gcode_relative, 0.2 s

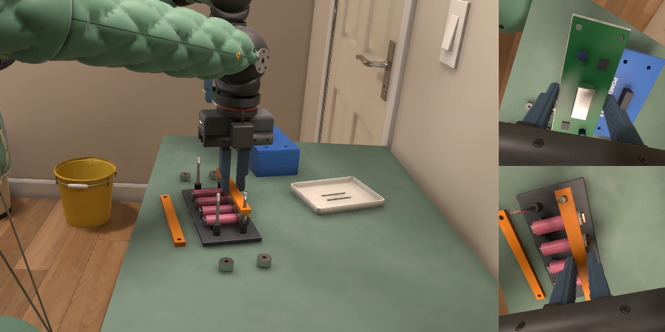R 665 -330 60, 0 0 -100, 98 20 0, 15. L 661 -51 133, 0 0 -100, 98 21 -1, 57. Camera 599 -1126 416, 11 92 -38, 99 -9 7

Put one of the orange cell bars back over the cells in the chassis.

T1 G91 G1 X0.8 Y0.7 Z-8.9 A0.0 B0.0 C0.0 S9.3
T2 G91 G1 X0.0 Y0.1 Z0.0 A0.0 B0.0 C0.0 S54.7
